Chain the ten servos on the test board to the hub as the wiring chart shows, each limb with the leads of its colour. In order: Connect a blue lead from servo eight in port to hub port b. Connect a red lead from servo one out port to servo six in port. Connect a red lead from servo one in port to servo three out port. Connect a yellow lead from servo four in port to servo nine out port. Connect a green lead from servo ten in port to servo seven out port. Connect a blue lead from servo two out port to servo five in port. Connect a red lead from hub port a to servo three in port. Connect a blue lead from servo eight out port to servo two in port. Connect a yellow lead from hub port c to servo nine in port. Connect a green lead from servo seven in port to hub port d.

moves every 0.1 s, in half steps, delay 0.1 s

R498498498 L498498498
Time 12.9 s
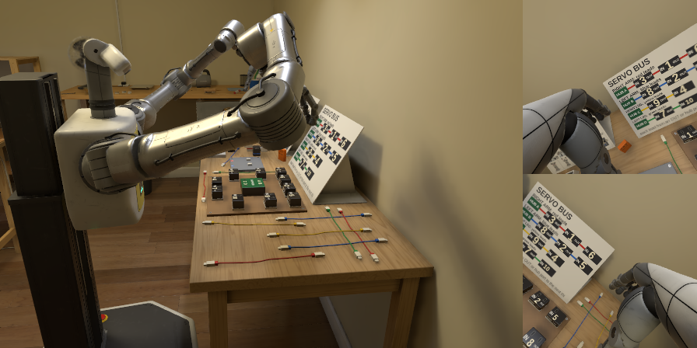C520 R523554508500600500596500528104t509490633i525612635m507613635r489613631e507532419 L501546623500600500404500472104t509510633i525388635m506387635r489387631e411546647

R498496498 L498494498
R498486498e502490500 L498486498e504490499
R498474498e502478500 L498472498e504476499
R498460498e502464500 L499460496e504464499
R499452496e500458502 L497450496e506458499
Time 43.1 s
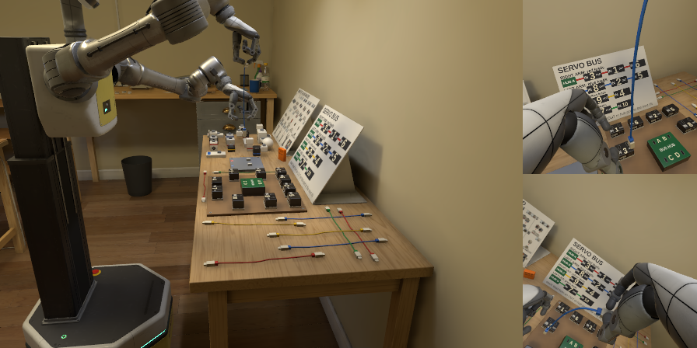C520 R489519569500600500599500512000t518540623i520562624m507549568r489547561e454488478 L485572593505590458401500487016t516472622i518426623m507453580r489457571e418557687

L502532482501500496500
L503536478501500496500
L503532474501500496500
L504522472
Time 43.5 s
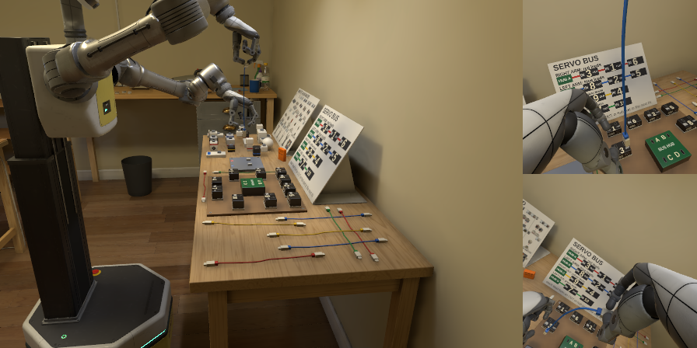C520 R489519569500600500599500512000t518540623i520562624m507549568r489547561e454488478 L486580590508590458401502487016t516472622i518426623m507453580r489457571e419563683

L502514472
L501508478
L500504486
L499500494498500498500
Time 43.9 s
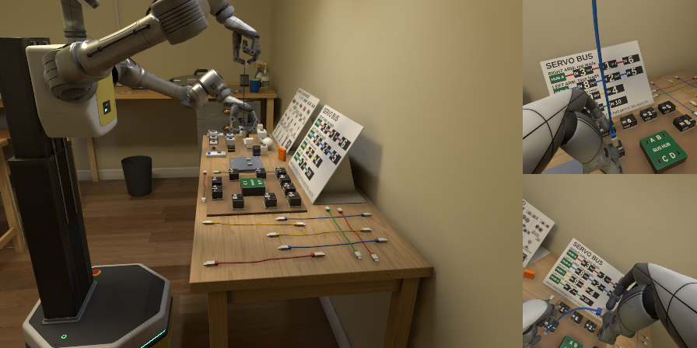C520 R489519569500600500599500512000t518540623i520562624m507549568r489547561e454488478 L486583585508590458401503487016t516472622i518426623m507453580r489457571e421565680

L498498498
hold
hold
L497498496500500502500
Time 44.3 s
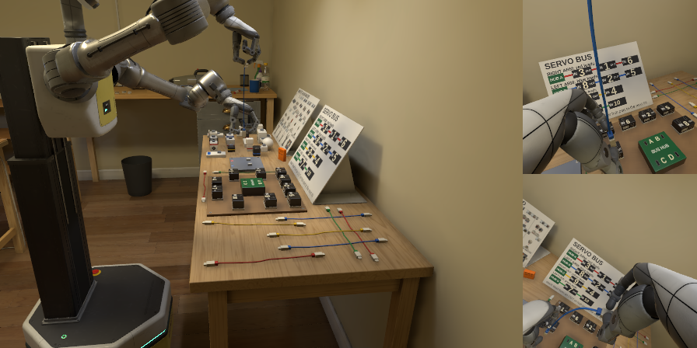C520 R489519569500600500599500512000t518540623i520562624m507549568r489547561e454488478 L487583584509590457401504487016t516472622i518426623m507453580r489457571e421566679

L495498493t500498500i500501500
L495498495502500502500t501495500i501504500
L496498497
L498498500500500500500t501495500i500505500
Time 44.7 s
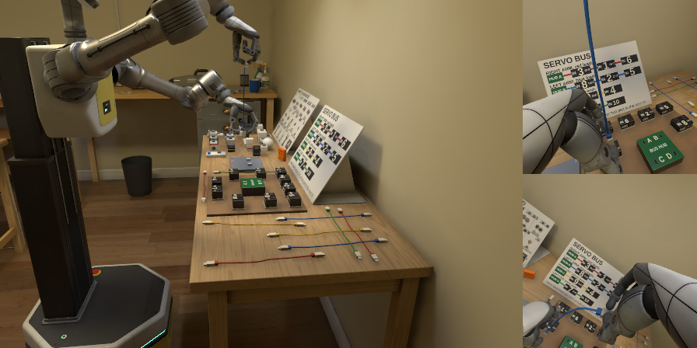C520 R489519569500600500599500512000t518540623i520562624m507549568r489547561e454488478 L486583583508590458401502487014t516470622i518428623m507453580r489457571e421566679

Lt501495500i500504500
L498498500t501495500i500504500
Lt501495500i501505500
Lt501495500i501505500
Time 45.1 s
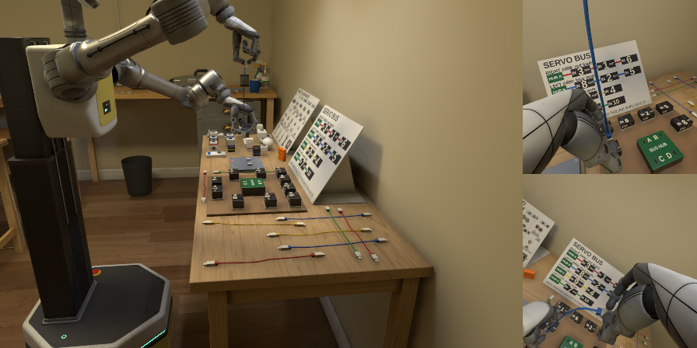C520 R489519569500600500599500512000t518540623i520562624m507549568r489547561e454488478 L486583584508590458401502487005t517464622i518433624m507453580r489457571e421566679

Lt501495500i501505500
Lt501491497i501509496m500500498r500500499
Lt502481491i503518489m500500496r500500497
Lt503474486i505525483r500500497
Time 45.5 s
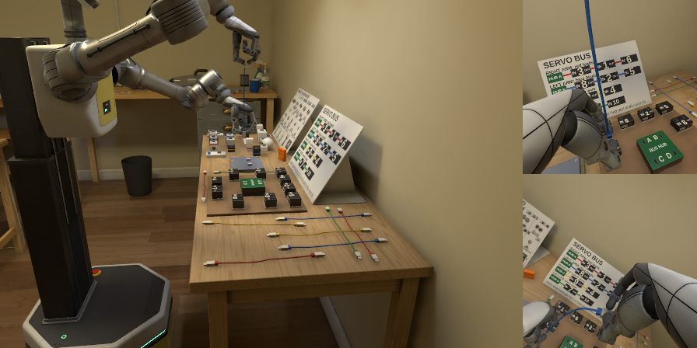C520 R489519569500600500599500512000t518540623i520562624m507549568r489547561e454488478 L486583583508590458401502487000t518461623i519436624m507453580r489457571e421566679

Lt503474487m500500497r500500497
Lt503473487m500500497r500500497
Lt503473487m500500497r500500497
Lt503473487i505525485m500500497r500500497
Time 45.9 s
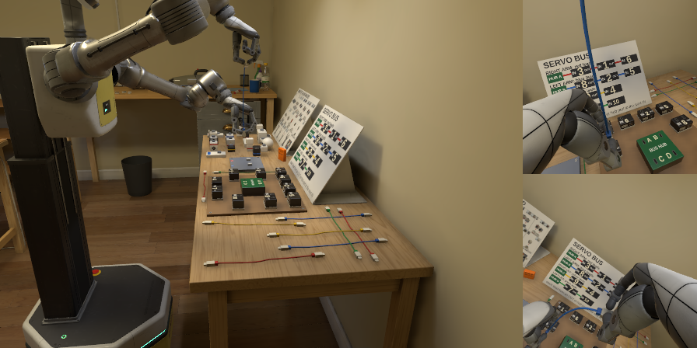C520 R489519569500600500599500512000t518540623i520562624m507549568r489547561e454488478 L486583583508590458401502487000t518460622i519437623m507453575r489456567e421566679

Lt503474487m500500497r500499497
L498496502t503473486m500500497r500499497
R499504496502500500500 L497490508502500500500t503473486m500500497
R499510490506500501500 L498478516t503473486m500499497r500499498
